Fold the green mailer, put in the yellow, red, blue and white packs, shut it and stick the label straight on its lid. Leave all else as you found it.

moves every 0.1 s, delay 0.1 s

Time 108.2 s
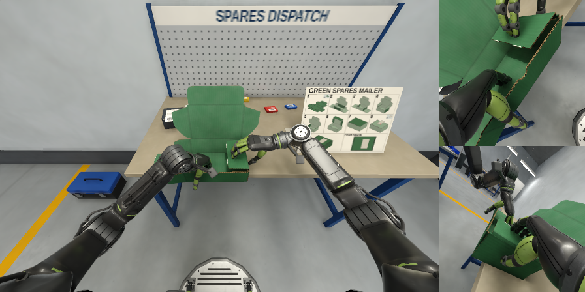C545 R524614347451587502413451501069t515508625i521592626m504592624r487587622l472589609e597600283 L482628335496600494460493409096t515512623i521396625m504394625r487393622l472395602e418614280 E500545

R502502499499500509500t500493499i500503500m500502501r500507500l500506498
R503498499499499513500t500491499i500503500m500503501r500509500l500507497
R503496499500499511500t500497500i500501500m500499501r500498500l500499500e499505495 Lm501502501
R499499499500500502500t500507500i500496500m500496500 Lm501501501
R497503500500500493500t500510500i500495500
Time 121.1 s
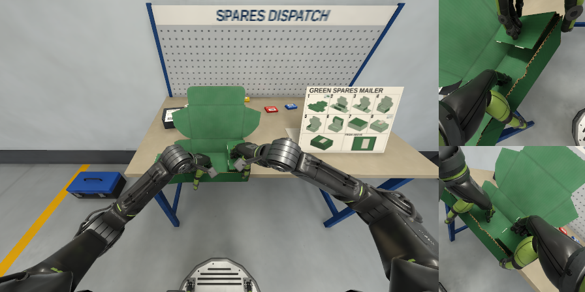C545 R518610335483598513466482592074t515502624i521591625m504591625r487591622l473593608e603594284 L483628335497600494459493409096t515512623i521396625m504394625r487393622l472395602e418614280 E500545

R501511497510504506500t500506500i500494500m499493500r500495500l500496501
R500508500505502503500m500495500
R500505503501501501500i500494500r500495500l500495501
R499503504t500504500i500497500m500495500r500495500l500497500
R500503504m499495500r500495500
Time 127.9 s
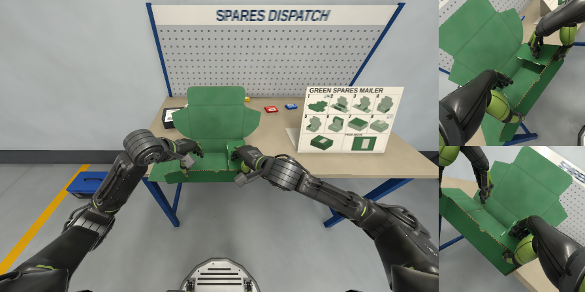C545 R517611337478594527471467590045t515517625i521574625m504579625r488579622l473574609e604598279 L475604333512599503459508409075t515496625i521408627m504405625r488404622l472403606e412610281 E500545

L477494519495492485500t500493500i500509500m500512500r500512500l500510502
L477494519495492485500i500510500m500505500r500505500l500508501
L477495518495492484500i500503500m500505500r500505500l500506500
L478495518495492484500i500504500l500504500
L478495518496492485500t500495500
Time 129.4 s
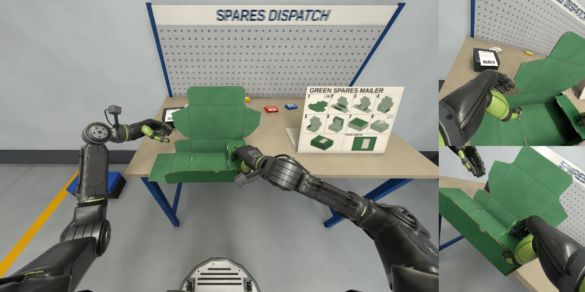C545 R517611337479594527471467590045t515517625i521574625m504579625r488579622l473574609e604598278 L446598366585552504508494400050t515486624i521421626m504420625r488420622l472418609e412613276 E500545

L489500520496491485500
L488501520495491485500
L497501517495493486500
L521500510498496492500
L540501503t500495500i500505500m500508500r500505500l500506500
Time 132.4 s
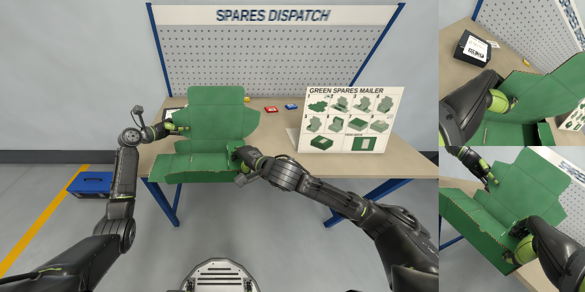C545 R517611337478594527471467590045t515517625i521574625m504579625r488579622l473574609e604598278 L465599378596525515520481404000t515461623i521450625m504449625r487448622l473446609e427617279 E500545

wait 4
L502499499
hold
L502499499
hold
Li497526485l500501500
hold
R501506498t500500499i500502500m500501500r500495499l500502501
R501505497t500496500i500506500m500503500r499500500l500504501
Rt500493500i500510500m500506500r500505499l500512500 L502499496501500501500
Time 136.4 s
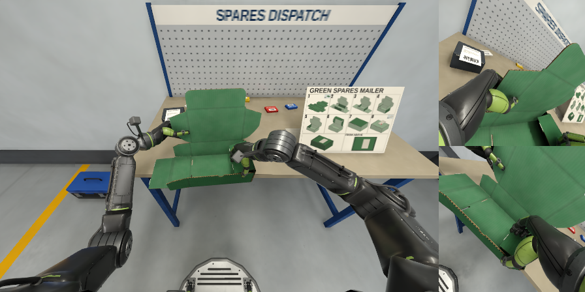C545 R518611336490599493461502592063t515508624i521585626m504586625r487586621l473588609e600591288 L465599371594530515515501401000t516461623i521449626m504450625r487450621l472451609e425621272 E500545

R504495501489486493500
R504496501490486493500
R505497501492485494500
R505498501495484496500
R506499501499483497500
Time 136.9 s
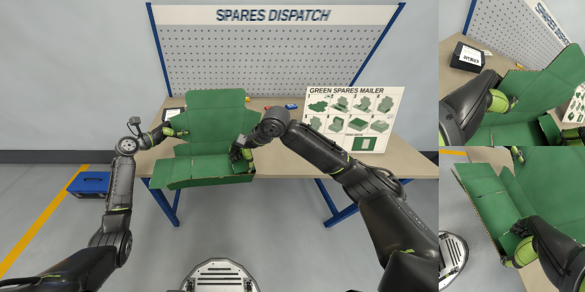C545 R521609336507596474439524576062t515508624i521585626m504586625r487585622l473588609e595584296 L465599371594530515515502401000t516461623i521449626m504450625r487450621l472451609e425621271 E500545

R507500501501482498500
R507500501501481499500 Lt503461477i497529483m501510494r501503499
R506500501501481500500r500501500
R506500502502482501500
R506501502503483503500r500502500 Lm499509495l501502499
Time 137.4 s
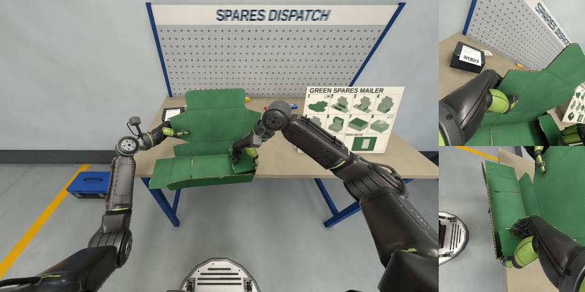C545 R525609337518597481416525548062t515508624i521585626m504586625r488584622l473588609e596582297 L465599371594530515515501401000t516461623i521449626m506450625r488450621l472451609e425621271 E500545

R507502502503483505500
R507502502504483506500r500502500
R507502503504483506500m499499500
R507503503504483507500 Lt502462477m501510494l502502500
R506504503504486510500
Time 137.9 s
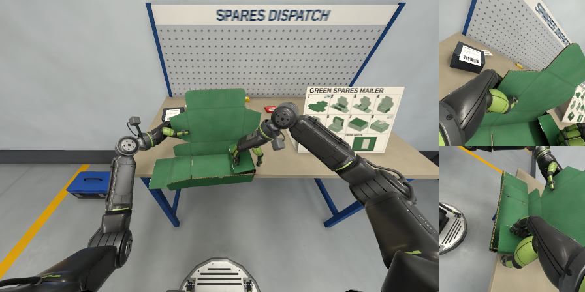C545 R528611340510599493402512519063t515508624i521585626m504586625r488586622l473588609e599584293 L465599371594530515515502401000t516461623i521449626m503450625r488450621l472451609e425621272 E500545

R505505503503490514500r500499500
R504505503503492516500 Lm503511493
R503506502503493517500m500499500
R503506503503493517500 Lm502510494
R502506503502493517500 Lm497506497
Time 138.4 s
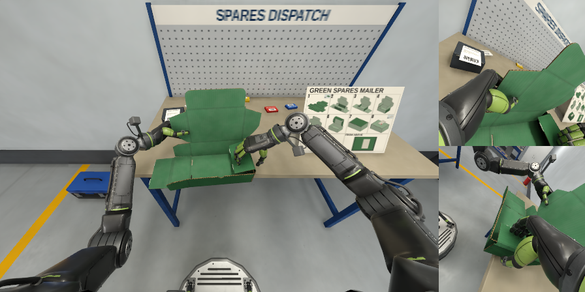C545 R529613341485599499401485504062t515508624i521585626m504585625r488586622l473588609e602590287 L465599371594530515515502401000t516461623i521450625m508450624r488451621l472452609e425621271 E500545

R500506504501495515500m500499501
R497506506500497513500 Lm500509495l501502499
R495506507499498513500
R495505506499498512500
R497503503500499507500
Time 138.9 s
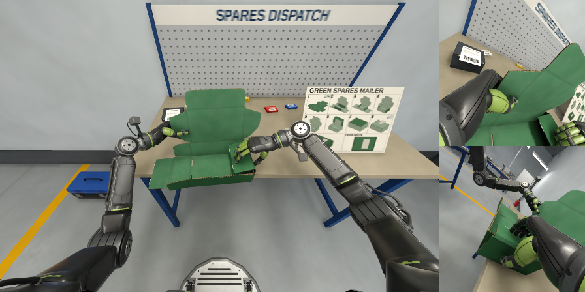C545 R527617345456590497410456496062t515508624i521585626m504585626r488586622l473588609e598598284 L465599371594530515515502401000t516461623i521449626m505450625r488450621l472452609e425621272 E500545

R499500501
Rm500500499
hold
R500499499500500499500m500499499r500496500l500496500
R500501499500500496500t500508500i500496500m500497500r500494500l500494500
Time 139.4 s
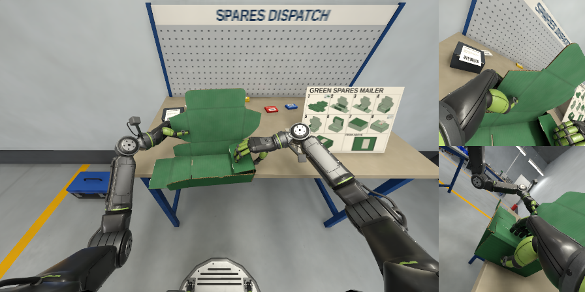C545 R527617346455589498411455495062t515508624i521585625m504585625r488585622l473587609e598598284 L465599371594530515515502401000t516461623i521449626m505450625r488450621l472452609e425621272 E500545

R499503499500499493500e502493505 L500502498
R499503499501499492500 Lt502462478m500508496r500502499l503502499
R499503499501500493500t500506500i500496500m500496500r500497500l500498500 L500502498
R499503499500500493500i500495500m500496500r500496500l500497500
R500503499500500492500t500505500i500495500m500495500r500496500 L501503498
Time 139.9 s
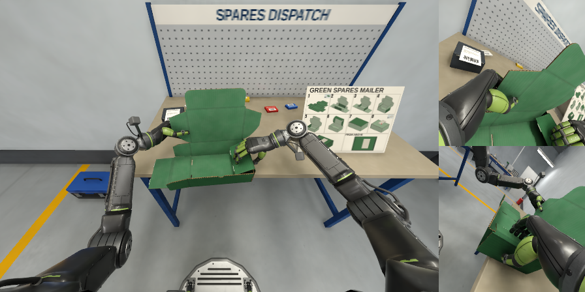C545 R527619346467594498406467495052t515515625i521582626m504582625r488579622l473580609e598595286 L465598370594530515515502401000t516461623i521449626m505450625r488450621l473451609e425621271 E500545

R500504499501500492500t500505499i500495499r500498499l500497500 L501503498
R500503499501500493500t500505499i500495499m500495499r500498499l500497500 L500503497
Rt500505499i500495499m500495499r500498500l500496500
R500500499500500499500t500504500i500496500r500499500
Rt500504500l500497500
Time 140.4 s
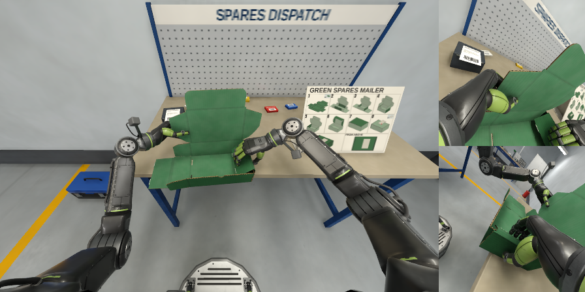C545 R527620346476597499403476494043t515519624i521577625m504577625r488576622l473575609e598593288 L465598370594530515516502401000t516461623i521449626m505450625r488450621l473451609e425621271 E500545

Rt501505500i500497500m500497500r500499500
Rt501506500i500496500m500496500
R500501499500500497500t501507499i500495500m500495500l500499500
R501503500500500495500t501509498i500494499m500495499r500499500l500498500 L501503498
R501504500500500494500t501509498i500493499m500494499r500499500l500497500 L501503497l501503498
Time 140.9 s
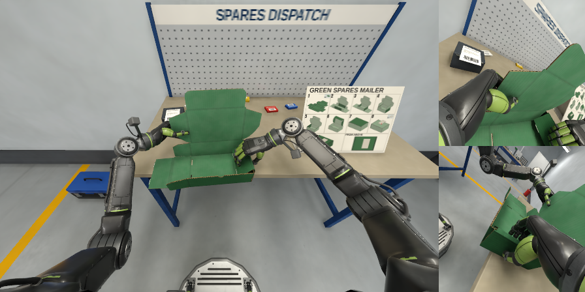C545 R528621346480598499402480494037t515522624i521574625m504575625r488575621l472573609e598593289 L465598370594530515516502401000t516461623i521449626m505450625r488450621l473451609e425621271 E500545

R501504500501500494500t500509499i500493499m500494499 L501503496
R502504500501500494500t500509499r500498500
R503505500500500494500t500510499i500493499m500494499l500499500 L500504497
R503505500500500494500t500510498i500492499m500493499l500498500
R504506500500500494500t500510498i500490499r500498500 L500504498
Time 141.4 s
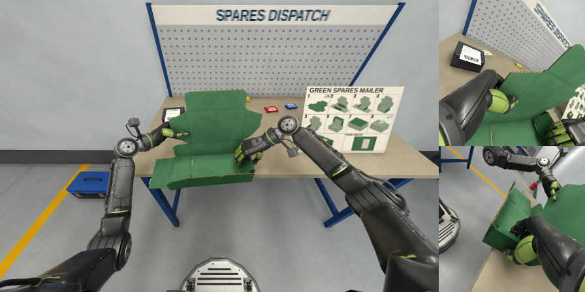C545 R529622346491600499401491494029t515528623i521572625m504572625r488573621l472570609e597591291 L465598369594529515515502401000t516461623i521450625m505450625r488450621l472452609e425622270 E500545

R505507500500500494500t500510497i499490498m500492498 L500504497
R506508500500501494500t500510497i499489498r500498500
R507508502t500511497m500491498r500497500 L500504499
R508508505t501512497i500489498
R507507506t502514496
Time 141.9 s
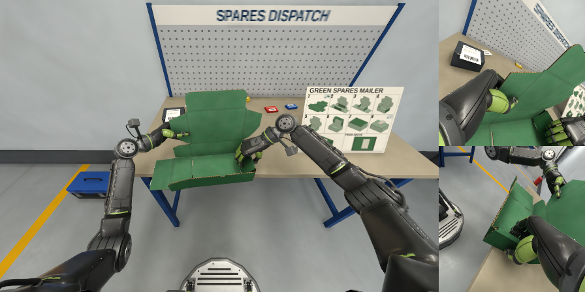C545 R530622347496600500400496494027t514529623i521570625m504572625r488572622l472569609e597590292 L466598368594529515515502401000t516461623i521450625m505450625r488450621l472452608e425622270 E500545

R507507506t502515496i500489498m500491498r500497499
R506506506500500499500t503516495i499489497r500496499
R506506507t503517495m500490497
R505506504
Rt504519494i499488497
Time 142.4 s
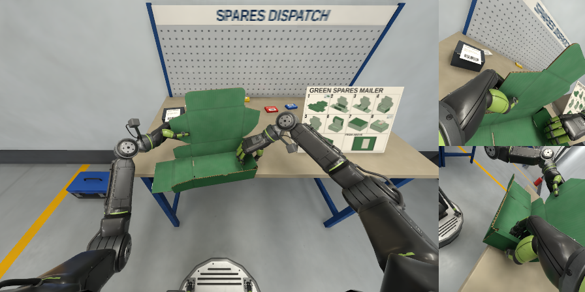C545 R531622350496600500400496493026t514529623i521568625m504571625r488571622l472569609e596589293 L466598368594529515515502401000t516461623i521450626m505450625r488450621l472453608e425622270 E500545

hold
Rt505521493m500489497
Rt505522493i500487497r500495499
hold
Rt505523491i499486496m501488496
Rt505524491i499485496
Rt506525490i499484495m500487496
hold
Rt506527489i499483495r500494498
hold
R503505501499502499500t506528488i499482494m500486495
Rt507529487
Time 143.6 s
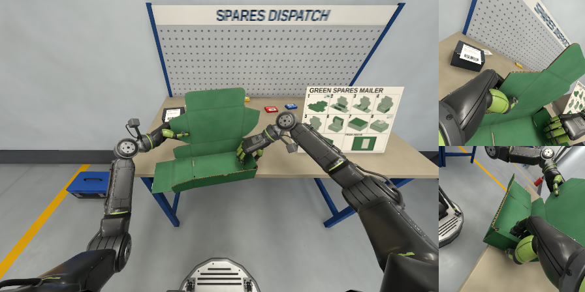C545 R532622350496600500400496493024t514531623i521568625m504571625r487571621l472569609e596589294 L466598368594529515515502401000t516461623i521450625m505450625r488450621l472453608e425622270 E500545

hold
Rt507531486i499481494m500485495
R503505500
Rt507532485i499480493
Rt508533484r500494499
hold
hold
Rt508533484i500479493m501484494r501493498
hold
hold
R503505500 Lt501462478i497529482r500501500
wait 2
Lr501502499
R503505500500501499500
R504504500500500502500
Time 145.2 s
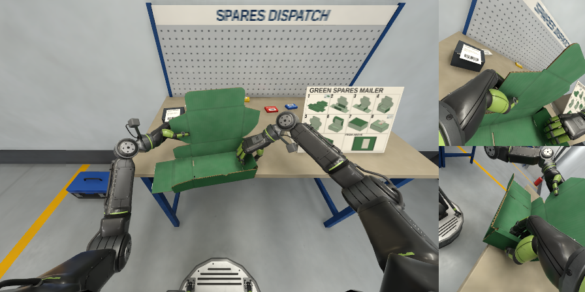C545 R532622350496600500400496493023t515531622i522568624m505571624r488571621l473569609e596589294 L466599368594529515515502401000t516461623i521450625m505450625r488450621l472453608e425622270 E500545

R504502500499499504500
R505501500499499506500
R505500500499499506500t507532485i498478492
R505498500499499507500
R504497500500498507500t507531486i498477492l500497500
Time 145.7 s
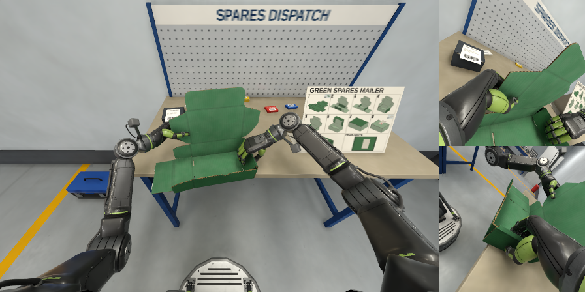C545 R532622350487599498401487490022t515533622i522569625m505571625r488571621l472569609e596590292 L466598368594529515515501401000t516461623i521450625m505450625r488451621l472453608e425622270 E500545

hold
hold
R502498499
hold
L499503499
Rt506530487m500484494r500493498l501499500
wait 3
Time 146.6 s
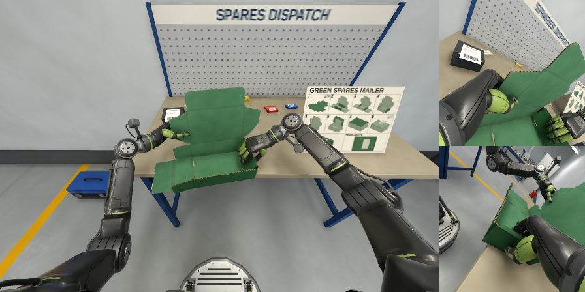C545 R532622350482598498403482487022t516533622i520569625m504570625r488570621l473568609e596591292 L466598368594529515515502401000t516461623i521450625m505450625r488451621l472453608e425622269 E500545

Rl501498500
Lr500501500l501501500
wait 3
L499502499t499479492i498516493m500504498l500501500
Rt505530487l500498500 L499501499t499500500i500501500m500501500r500500499l500500499
L499500499t500502500i500498500m500498500r500498500l500498500
L496498499t500503499i499494500m500496500r500495500l501498499
Rt505531486l500500499 L481497494498495499500t499509499i499487500m500486501r500488500l499487501
R500498499500502501500 L465496489496489498500t499522500i500474498m500476500r500477501l499472501
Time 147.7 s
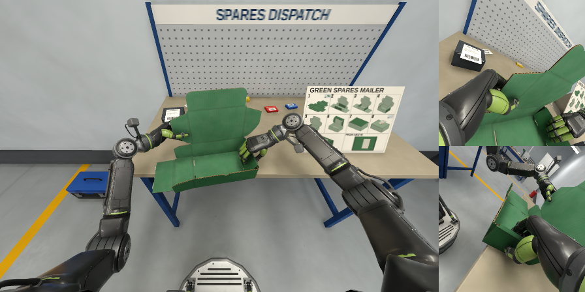C545 R533622350482598498402482487022t516532623i520568625m504569625r488569621l473567609e596591291 L464598367594530516516501401003t516465624i522446626m505447625r488447621l473451608e424622269 E500545

R497498496500503501500 L458497486495487497500i499478499r499473501l499470501
R494498493500505501500 L458498489495488497500t500502501i500496500m499496500r500493500l500491500
R493499492500506501500t503531486m500487494l500499500 L467504501491495498500t500500501i500499501m499498500r500496499l501496499
R494500493500505501500 L476511514486502499500t500498500
R494499494500505500500t500531486r500498500 L479514521483505499500i500498500r500498500
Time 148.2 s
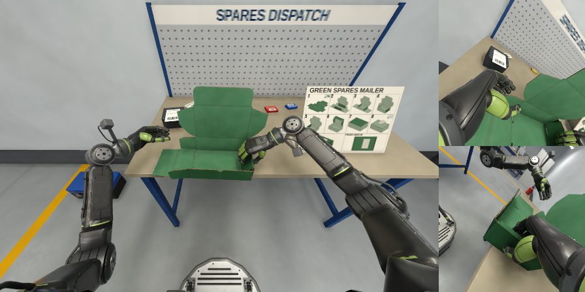C545 R530622348481598499402481495021t519532623i519568625m504567624r488565620l473566608e598593289 L443600367592530525531483406038t515480625i521427626m504427625r488426622l472425609e415620266 E500545

R493499494500505500500 L481515521483506498500
R493499492500505501500 L488514516484506498500
R494499492500505501500t499531486m501489495l500501501 L496515511483506499500
R495499492500505501500e505500495 L500515510483505499500
R495499492500505501500 L502514509484505499500
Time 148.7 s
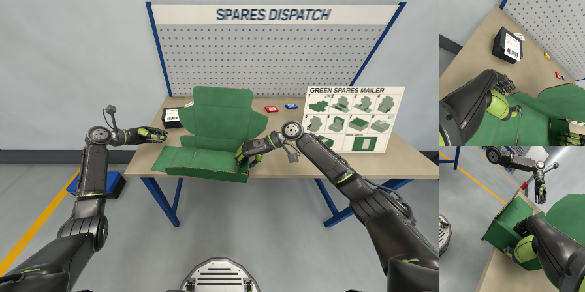C545 R527622344482598501402481505021t518532623i519568625m504567624r488565620l473567609e601594285 L438609374595531504519453414040t515481624i521426626m504426625r488425622l472424609e410609280 E500545

R497501495t498531486r501497500 L502508505490503500500
R499503498
R500503499500500500500
hold
hold
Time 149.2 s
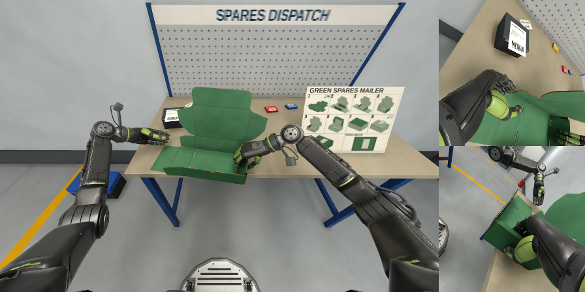C545 R526622344482598502402481508021t518532623i519568625m504567624r488565621l473567609e601594285 L438612376595531499517445418040t515481624i521426626m504426625r488425622l472424609e410606284 E500545

hold
Rt497530486r500496499l500501500
L504499505500502500500
L511499516500505500500
L516498524500508500500
Rl500499500 L517498526500508500500
L518499521501507500500
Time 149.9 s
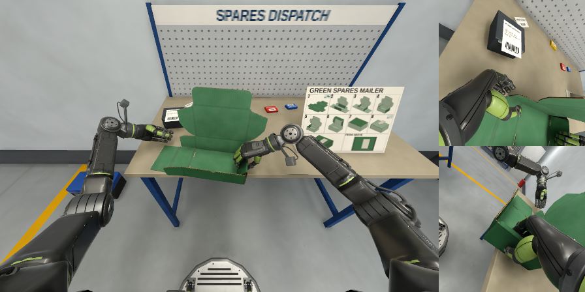C545 R526622344482598502402482508020t518532623i519568625m504567624r488565621l473568609e601594285 L442612382595531492511445417040t515481624i521426626m504426625r488425622l472424609e414600292 E500545

L521499513501505501500
L524499505500503501500
Rt496530486i501477491l500501500 L526499498
L521498493
R500503499 L509499488
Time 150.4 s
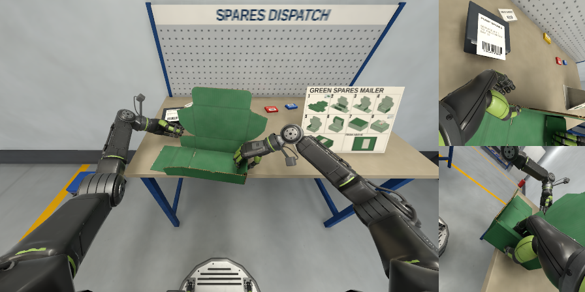C545 R526622343481598502402481508020t517532623i520568625m504567624r488565621l473567609e601594284 L455612387594531484504445416040t515481624i521426626m504426625r488425622l472424609e421595298 E500545

L500499485
Ri500478492l500499500 L497499484
L497499482501499500500
L495499479503498500500
L495499477504497501500
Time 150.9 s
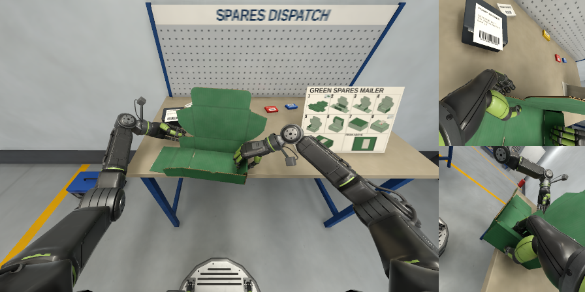C545 R526622343481598502402481508020t517532623i521568625m504567624r488565621l473567609e601594284 L455612379594532486506446416040t515481624i521426626m504426625r488425622l472423609e418604290 E500545

L496498476505497501500
Rt496531486i499479492m500488495l500501500 L496498475505497501500
L496499475504497501500
L496499476504497501500r500501499
L496499477505497501500
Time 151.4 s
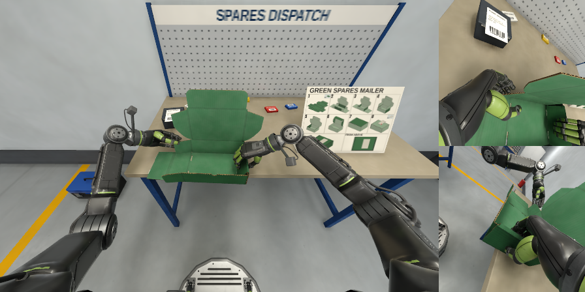C545 R526622343481598502402481507020t514532623i521566624m504567624r488567621l473568609e601594285 L453611368594535494512453412040t515481624i521426626m504426625r488424622l472423609e415613278 E500545

Rt500531486i499481493r501493498l500499500 L500499477506498502500
L507498477508499503500
R501504500t503531486i499482493 L514498479510498504500
R501506500 L518499481510496505500
R501507500 L521500483510495505500
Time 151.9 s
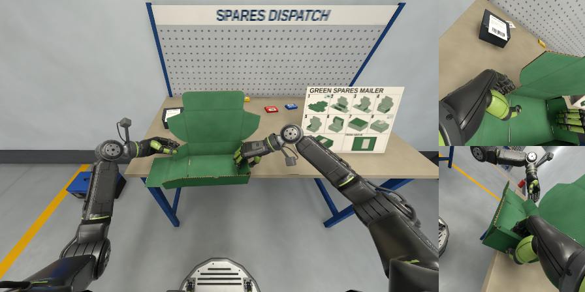C545 R526622344481598502402481507020t512531623i521565624m504567624r488568621l472568609e601594285 L454611357591540504519467408041t515481624i521426626m504425625r488425621l472423609e414621264 E500545

R501509500 L523500486510495506500
L519500491507496504500r500500501
R501509500t504531487 L510500496
hold
L500499501500500500500
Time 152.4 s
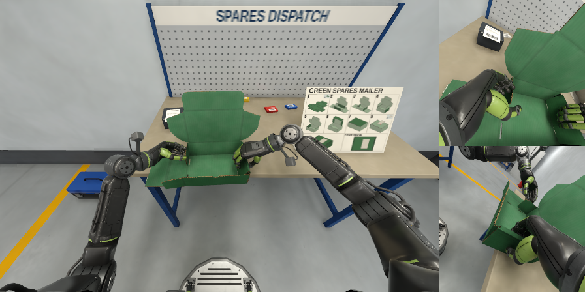C545 R526623344481598502402481507020t512531622i521565624m504567624r488568621l472568609e601594286 L463612351587546518528482406041t515481624i521426626m504425625r488425622l472423609e419626255 E500545

hold
Rt505531487r500493497 L500499500
L501500499500499500500
L508501493501495501500
R501509499 L515501489502490502500
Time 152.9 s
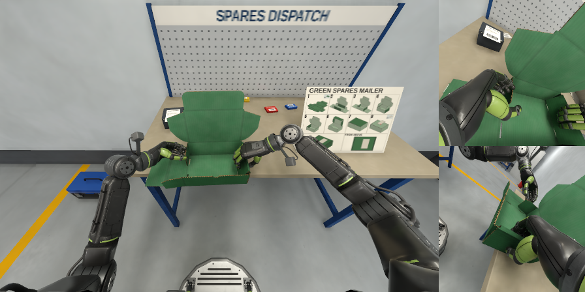C545 R526623344481598502402481507020t513531623i521565624m504567624r488568620l473568609e601594285 L464612351586546519530483406041t515481624i521426626m504425625r488425622l472423609e421627253 E500545

Rt507536482i499483494m501491497r500496500 L521501493501487501500e525510487
L525500501500488500500e522506496
L525500507500489500500e518503504
L523500511500490500500e515501509
Rt506533483i499481493m500489496r500494498 L520500515500494499500e508498514
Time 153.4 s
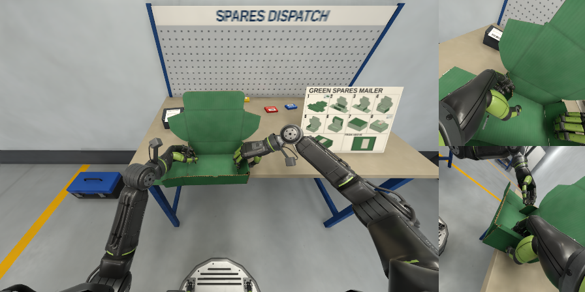C545 R526623344481598502402481507020t513533622i521566624m504568624r488569621l473568610e601594285 L474612350580547537549485414040t515481624i521426626m504426625r488425622l472423609e430630251 E500545

L516500517e501496518
L509501511500499500500e498497512
L501500502
L489498490500501500500
L480498481500504500500m501500500
